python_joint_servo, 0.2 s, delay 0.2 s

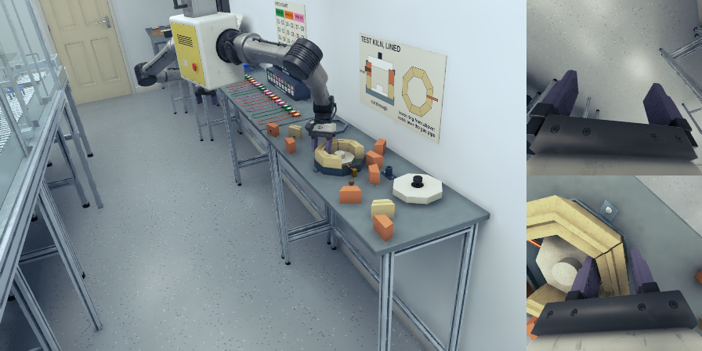R joints 10 95 -60 124 64 -64 10, 193 -502 912, -26 -16 -95, -52 85 0, 44. L joints -52 44 32 121 52 -81 31, 170 522 882, 0 0 -100, 50 -87 0, 94. Torso joints 446. Base. Camera -731 -1692 1636, 42 77 -48, 84 -53 -12
right.servo_j([0.170, 1.655, -1.055, 2.168, 1.115, -1.124, 0.166])
right.gripper.move(0.044)
left.servo_j([-0.910, 0.761, 0.561, 2.107, 0.907, -1.419, 0.547])
left.gripper.move(0.094)
torso.move(0.446)
base.move(0.000, 0.000, 0.000)

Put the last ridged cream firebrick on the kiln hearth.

right.servo_j([0.184, 1.724, -1.044, 2.211, 1.160, -1.106, 0.160])
left.servo_j([-0.910, 0.761, 0.559, 2.108, 0.907, -1.418, 0.548])
